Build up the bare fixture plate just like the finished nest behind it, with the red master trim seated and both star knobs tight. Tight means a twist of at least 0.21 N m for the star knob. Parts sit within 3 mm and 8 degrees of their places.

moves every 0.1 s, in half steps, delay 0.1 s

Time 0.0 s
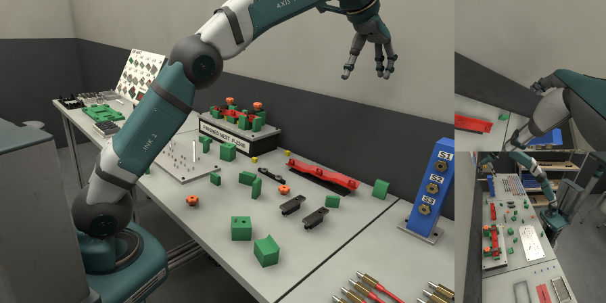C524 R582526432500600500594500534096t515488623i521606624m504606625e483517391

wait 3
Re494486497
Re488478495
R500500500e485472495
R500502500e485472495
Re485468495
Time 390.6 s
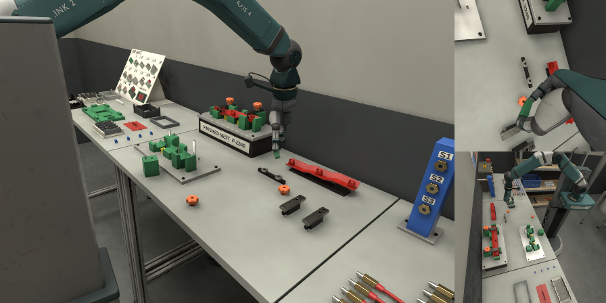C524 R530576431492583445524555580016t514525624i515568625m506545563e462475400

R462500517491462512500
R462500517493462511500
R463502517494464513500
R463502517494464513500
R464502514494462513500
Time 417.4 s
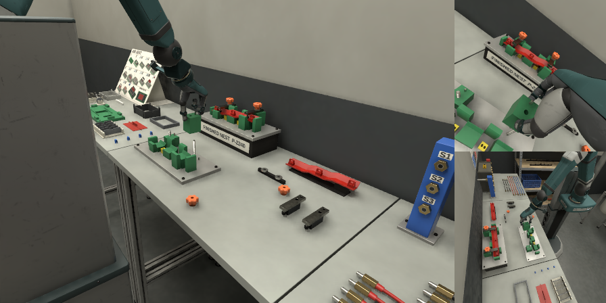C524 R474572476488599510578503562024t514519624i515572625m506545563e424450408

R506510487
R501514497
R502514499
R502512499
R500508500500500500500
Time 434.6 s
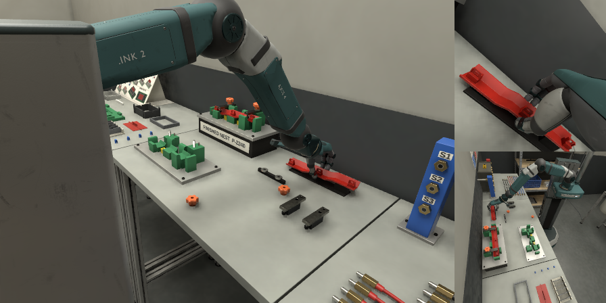C524 R572603451524595519574469560033t515523624i521571625m504572625e491501381

R500496500
R500488500
R498470501
R496450500
R484432493
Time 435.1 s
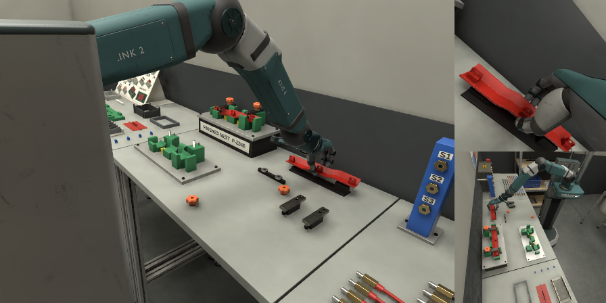C524 R572598452524595520574469560033t515523624i522571625m504572625e490497380

R467426480
R447436464
R432454449498500501500
R430472434
R435480420498504501500
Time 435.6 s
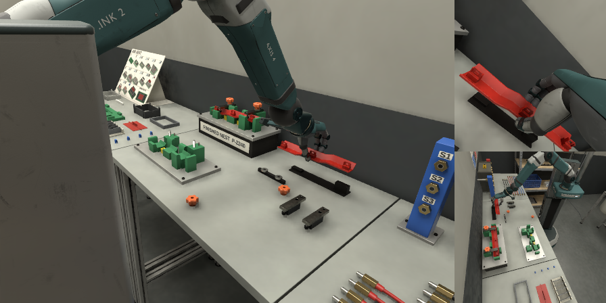C524 R557584439524595520574469560033t515523624i522571625m504572625e483476374

R447488408499508503500
R458490404499510503500
R467492403498510501500
R472492403498512501500
R473494400498512501500
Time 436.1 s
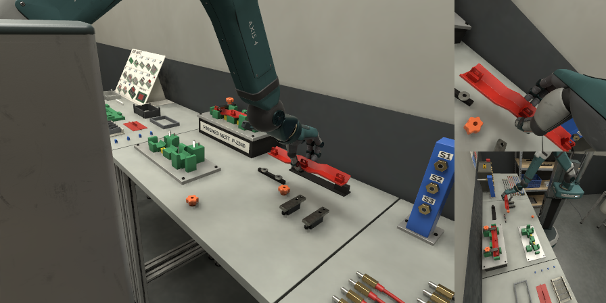C524 R548581415525595517579469553033t515523624i522571625m504572625e478464364

R472494399498514501500
R471496397498514501500
R469496398499516503500
R469494398499516503500
R471492401498516501500
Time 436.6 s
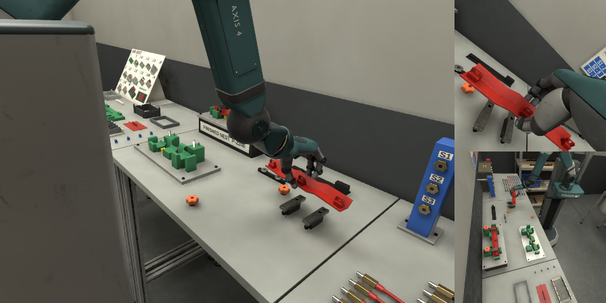C524 R540579392526595514585470543033t515523624i522571625m504572625e474456353

R474492411498516501500
R478494422498514501500
R484496440498512501500
R489496458498508501500
R493500476
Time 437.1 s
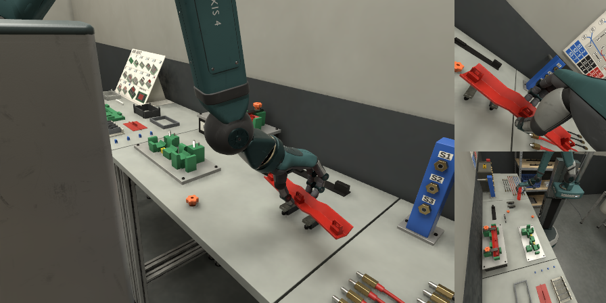C524 R535578374527596511590471534033t515523624i522571625m504572625e471452346

hold
R501500497
hold
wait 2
B502500501
B509500504
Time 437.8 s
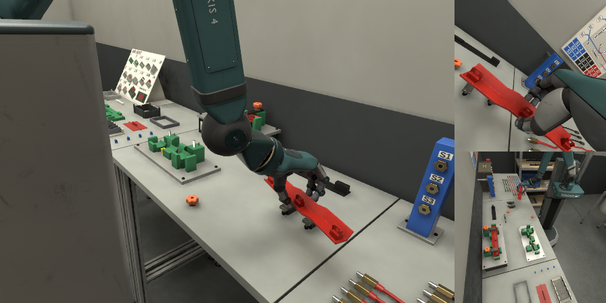C524 R535578373527596510590471534033t515523624i522571625m504572625e471452345

B518500509
B529500515
B539501521
B548501525
B555502528
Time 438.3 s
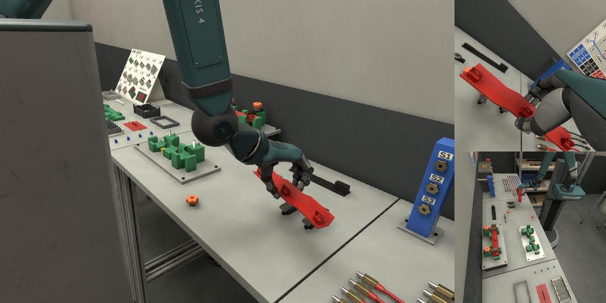C524 R527578389526596511588471537033t515523624i522571625m504572625e462452361

R498500501 B561502530
R498500501 B567503531
B571503531
B573503532
B573503531
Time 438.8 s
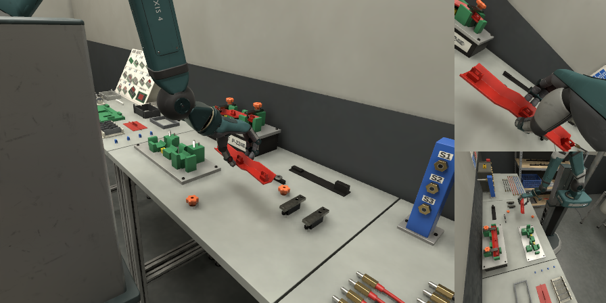C524 R502578427525596514584471546033t515523624i522571625m504572625e440452393

B572503531
B570503529
B566502526
B561502524
B554502522
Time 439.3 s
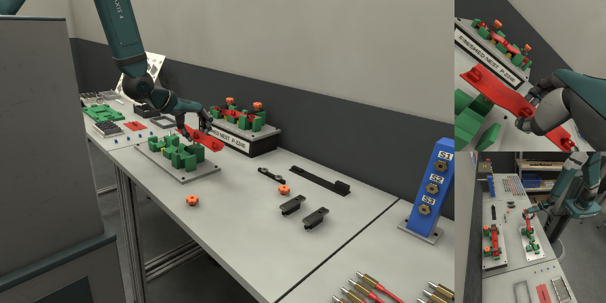C524 R468578467523596517578471556033t515523624i522571625m504572625e414452423

B546502519
B537501514
B528501509
B518501506
R502500499
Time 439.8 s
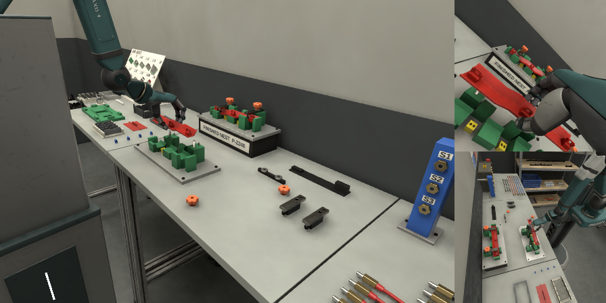C524 R452578483522596518575471559033t515523624i522571625m504572625e400452437

hold
hold
hold
hold
Ri499492498m500495498
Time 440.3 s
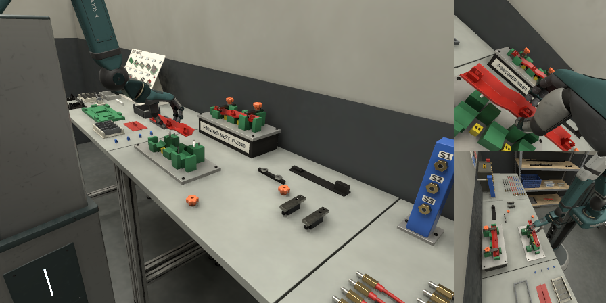C524 R452578484522596518575471559033t515523624i522571625m504572625e400452438

hold
hold
hold
R499510498498500501500 B500500500
R497524495497498502500t500506499i500496500
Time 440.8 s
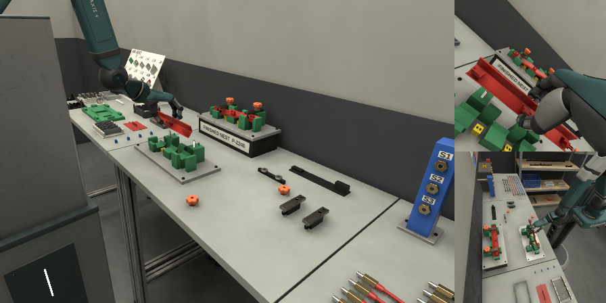C524 R452579484522596518575472560019t516532622i521565624m504567623e400452438

R495536496495498503500i500495499m500498500
R495540496495498503500i500495499
R498540497t500506499i500494499m500497500
R501536497
R500528500t501507498i500494499
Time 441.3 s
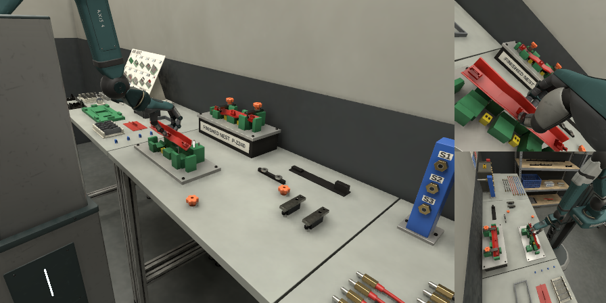C524 R451588483520597515575475561017t516532623i521564624m504566624e406458443

R497518499t501508498i500494499m500497500
R497512499
R500510500i500493499
R502510499t501509498m500497499
R500508500i499493498m500496499
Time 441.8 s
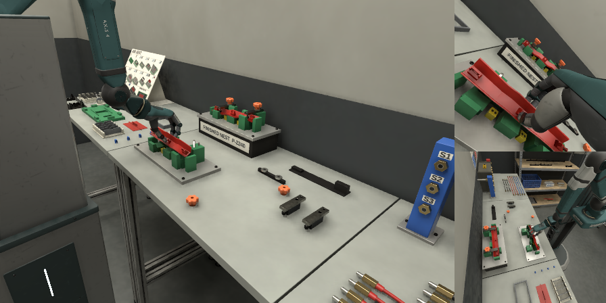C524 R451592483520597515575475561017t516532623i521563625m504565625e409461445

R500506500
R500506500t501511497i499492497
hold
hold
hold
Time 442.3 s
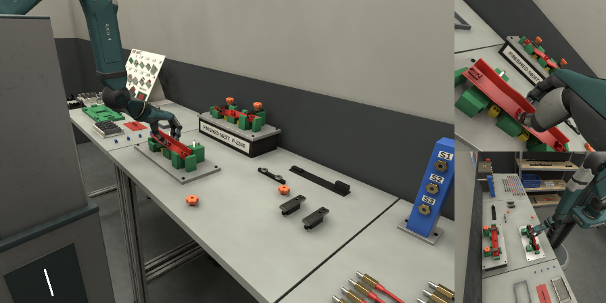C524 R451593483520597515575475561016t516532624i520563625m504564624e410462446

hold
R499502498
R501504497
R500504496
R500504496500502500500
R498504497
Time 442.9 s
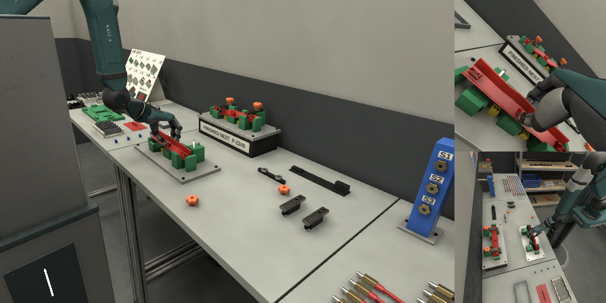C524 R451594482521597515575475561016t516532624i520563625m504564624e410463446

R499504498
R499504498
R499504498
hold
R500502500500500500500
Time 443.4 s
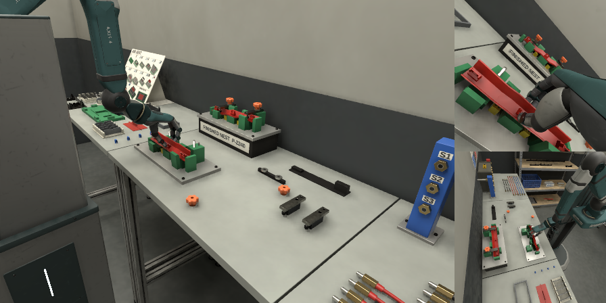C524 R450595481520597515575475561016t516532624i520563625m504564624e411464446

hold
hold
hold
R498502501
R499504503
hold
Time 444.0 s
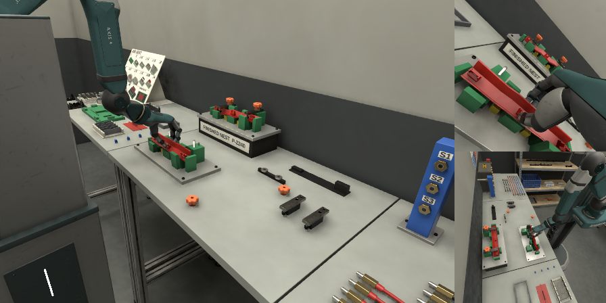C524 R450596482520597515575475561016t515532624i520563625m504564624e412464447

Rt501508498i500495499m500498500
R500500500t500503500i500498500m500499500
Rt500499500i500501500m500501500
Rt500498500i500502500m500502500
hold
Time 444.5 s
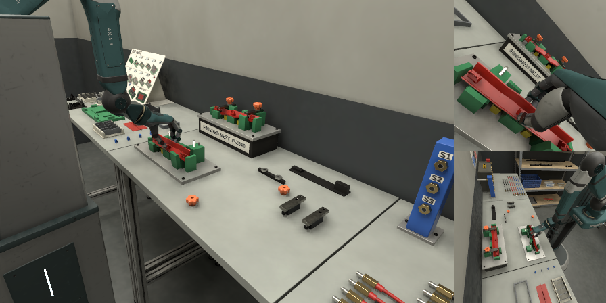C524 R451596482520597515575475561019t515531624i521564625m504565625e412465447

hold
Rt500497500i500502500m500503500
R501500502
Rt500495500i500504500m500504500
R503500501t500494500i500506500m500504500
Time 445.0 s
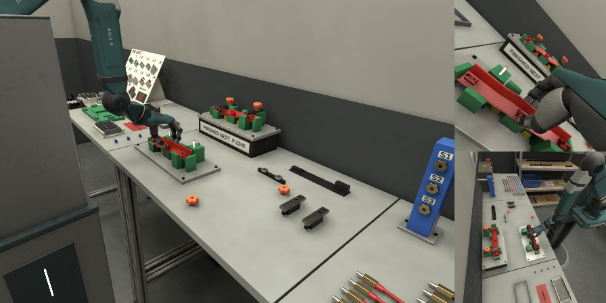C524 R451596482520597515575475561025t515528624i521567625m504569625e412465447

R503498501t500493500i500506500m500504500
R501496502t500492500i500507500m500506500
R498494501m500505500
Rt500496500
hold
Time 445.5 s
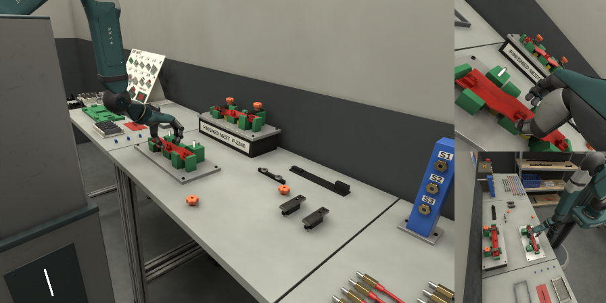C524 R451595482520597515575475561043t515518624i521576625m504576625e411464446

Rm500501500
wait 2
R500496500
R500490500
R502474499
R501456502t500498500i500502500m500502500
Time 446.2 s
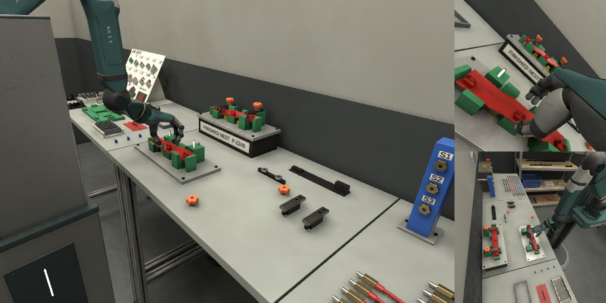C524 R451594482520597515575475561045t515517624i521577625m504577625e410462445

R492440518498496501500
R484436540496490505500t500495500i500505500m500505500
R475454565495484507500
R470478584493480508500t500494500i500506500m500505500
R469490594492480509500t500495500i500505500m500504500
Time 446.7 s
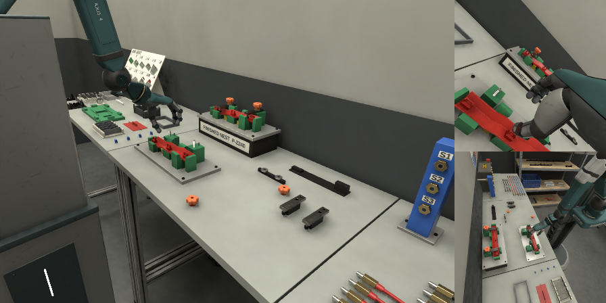C524 R447581491516598513571479567054t515512624i521581625m504582625e398453442

R468492597492480509500t500495500i500505500m500504500
R465490596492482509500t500495500i500505500m500505500
R465492596492482509500t500495500
R467494600492482509500t500494500i500505500m500506500
R466496601491482508500
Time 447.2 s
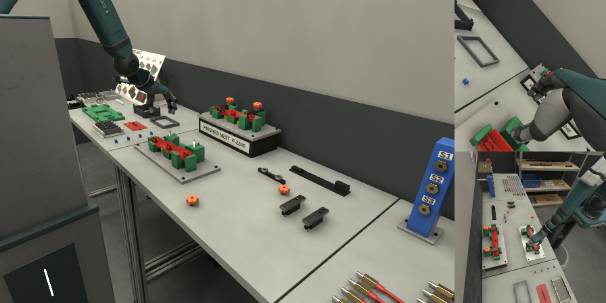C524 R439579515506600507560491580069t515505624i521589625m504589625e393455450

R467492591492484507500t500495500i500505500m500505500
R470492575494488506500t500496500i500504500m500504500
R476494555496492505500t500496500i500504500
R483496535498494504500
R491498517
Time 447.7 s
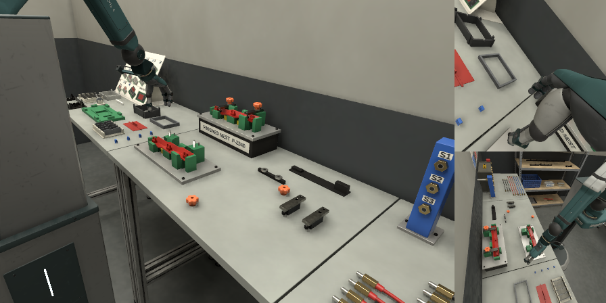C524 R432578534501600500551499586082t515498624i521596625m504595625e391459457

hold
R498500501500500500500
hold
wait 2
Rt500499500i499501500m500495500
Rt501496500i498505500m500474492
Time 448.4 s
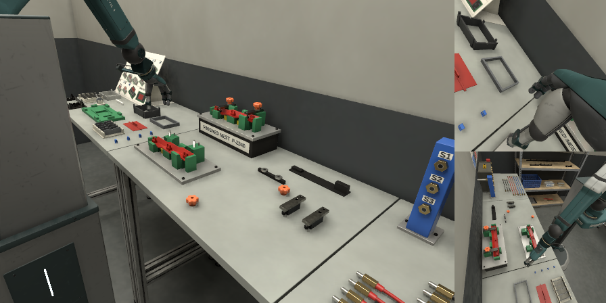C524 R432578535500600500550500587083t515497624i521596625m504594625e391459457

Rt501493500i496507499m501453470
Rt500492499i495507498m502457455
hold
Ri498503499
Rm501498493
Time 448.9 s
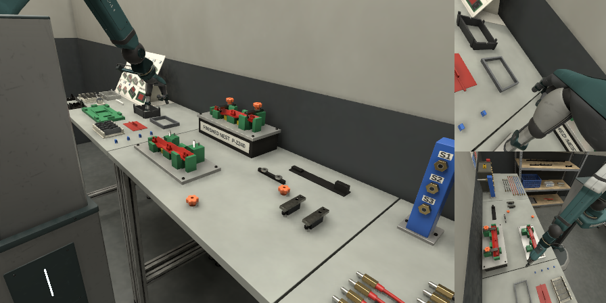C524 R432578535500600500550500587071t515488623i515606623m506544579e391459457

Rt500499500m501500494
hold
Rm500500498
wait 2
B499500499
B494500497
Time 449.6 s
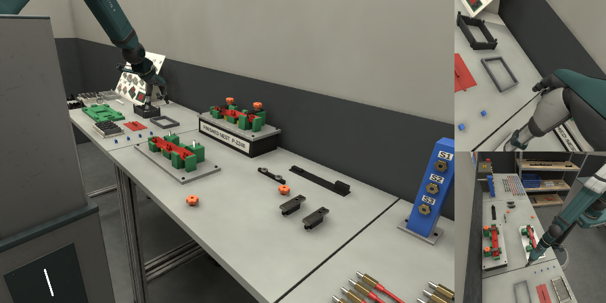C524 R432578535500600500550500587072t515488623i515606623m506544575e391459457

B486500494
B476500490
B467500486
B458501482
B451501479
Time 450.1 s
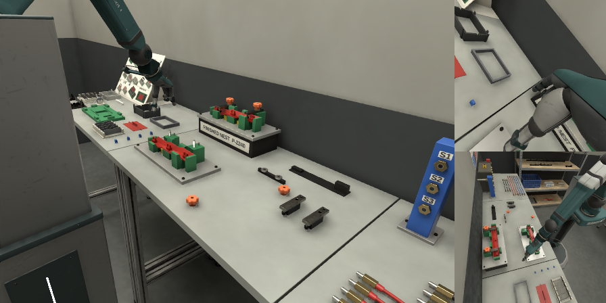C524 R444578525500600500553500585072t515488623i515606623m506544575e403459447

B444501477
B439501475
B433502471
B429502469
B426502468
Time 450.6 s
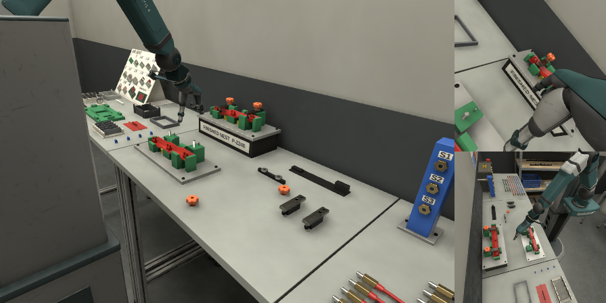C524 R476578496500600500561500580072t515488623i515606623m506544575e429459420

R501498497 B426502468
B426502468
B427502469
B430502470
B434502471
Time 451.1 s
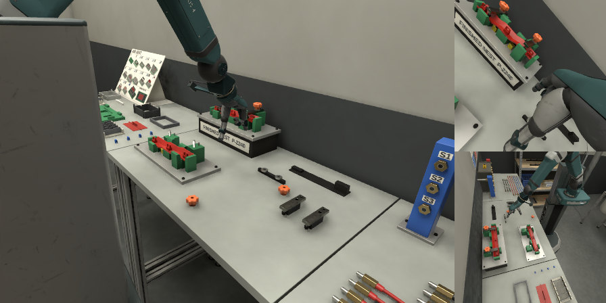C524 R512578455500600500569500572072t515488623i515606623m506544575e456459386

B439502473
B445502476
B451501480
B459501484
R498500504 B467501487
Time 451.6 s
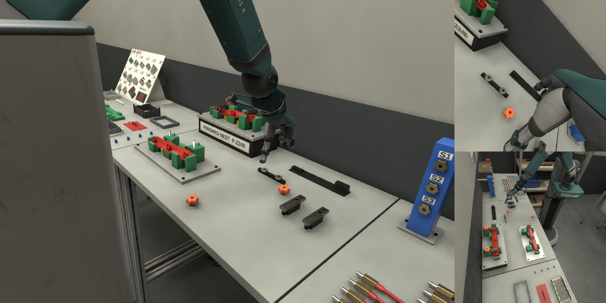C524 R536578422500600500575500566072t515488623i515606623m506544575e474459360

B476501490
B485500495
R500500500
hold
hold
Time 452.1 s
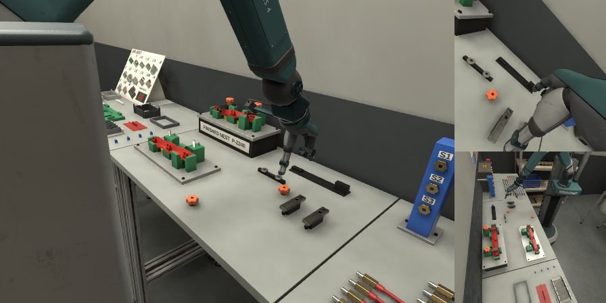C524 R542578411500600500577500564072t515488623i515606623m506544575e478459353

hold
B500500500
hold
hold
hold
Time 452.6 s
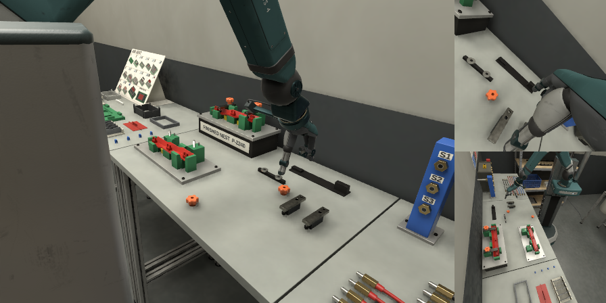C524 R542578412500600500577500564072t515488623i515606623m506544575e478459353

hold
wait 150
R502512499t500501500i500499500
R503526498t500502501i500498501
R504544495500502500500
R506556494
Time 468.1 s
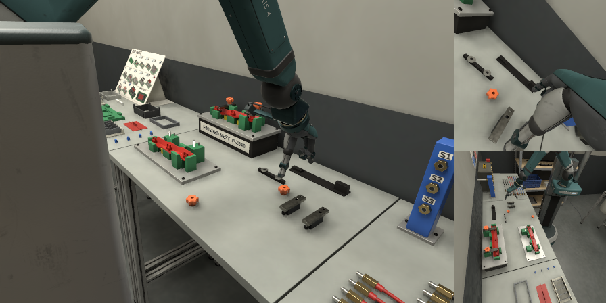C524 R543581411500600500577500564070t515489623i515605624m506544575e480462354

R503562494
R501560497
R500552500
R500542500
R500530500
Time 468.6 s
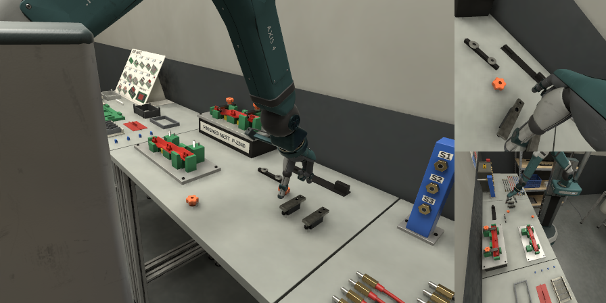C524 R543596411500600500577500563069t515490624i515604624m506544575e486470359

R500520500
R500514500
R500510500
hold
hold
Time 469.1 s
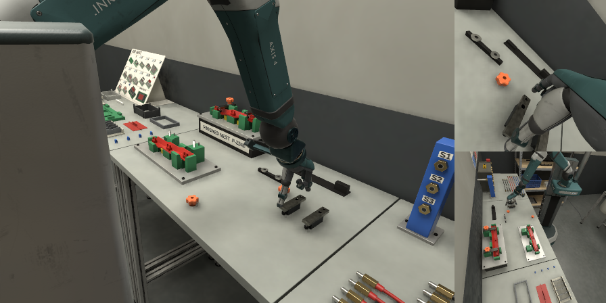C524 R543600411500600500577500563069t515490624i515604624m506544575e488473360

hold
R500502500501502502500
R500508500
R499510498
R497510499
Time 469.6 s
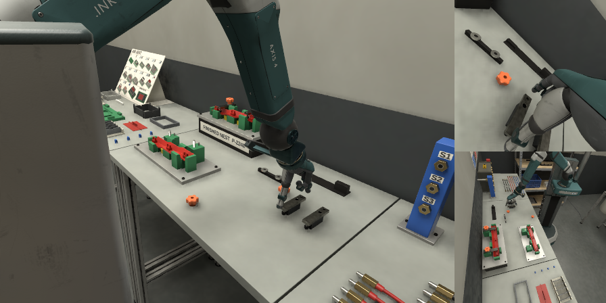C524 R543601411500600500578500563069t515490624i515604624m506544575e488474360

R497510499
R497510499
R500512500
R500512500
hold
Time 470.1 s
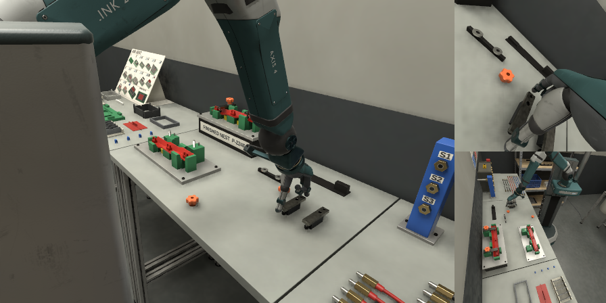C524 R543604410500600500578500563069t515490624i515604624m506544575e489475361

hold
hold
Rt500504501i500497501
R498502501t500506502i500495502m500500499
Rt500504501i500496501
Rt500504501i500497501
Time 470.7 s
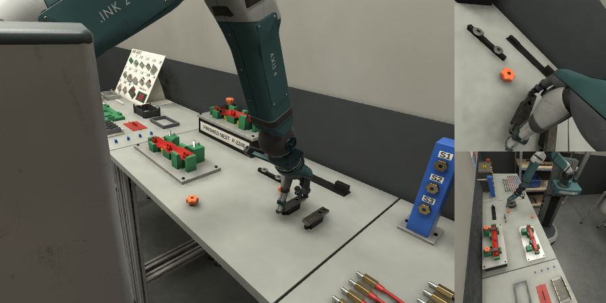C524 R543605411500600501578500563062t515494625i515599626m506544574e489476362

Rt500499500i500501500
R499500498t500502501i500497501
Rt500505501i500492501m500500497
Rt500507502i500491502
Rm500500497
Rt500506501m500500497
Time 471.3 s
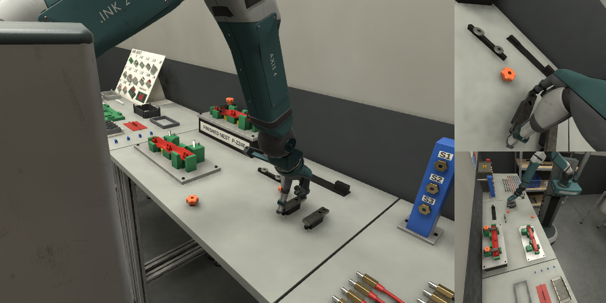C524 R543605410500600500578500563058t515497626i515596627m506544571e489476361

Rm500500497
R500500500m500500497
Rm500500497
Rm500500497
hold
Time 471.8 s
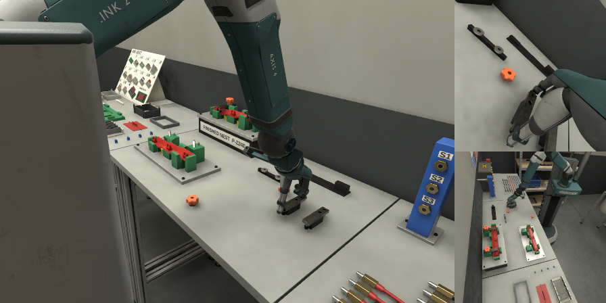C524 R543605410500600501578500563057t515497626i515596627m506544567e489476361

Ri500494501m500500497
hold
hold
Rm500501499
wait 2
R500496500
R500488500
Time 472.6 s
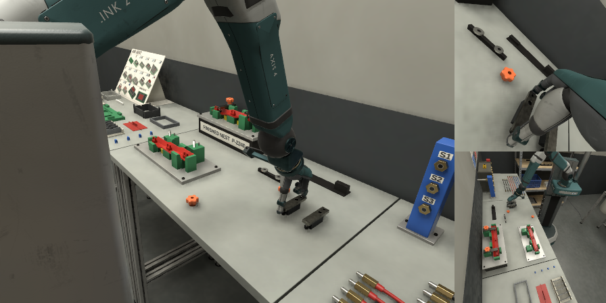C524 R543604410500600501578500563057t515497625i515595627m506545563e489476361

R500470500
R497452502
R480440518500498504500
R462442538501498506500
R444460555503496510500
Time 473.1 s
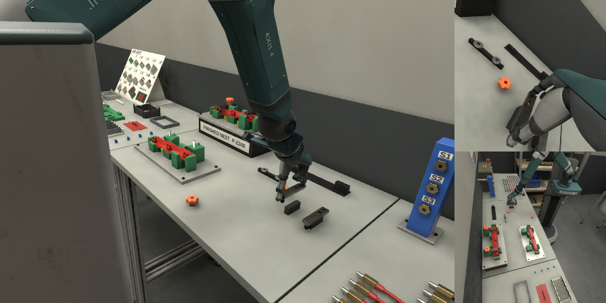C524 R538592415497600501577502564057t515497625i515595627m506545563e483468359

R433478564503496510500
R428486571504496511500
R427486574504496511500
R428486576503496512500
R428486576502496511500
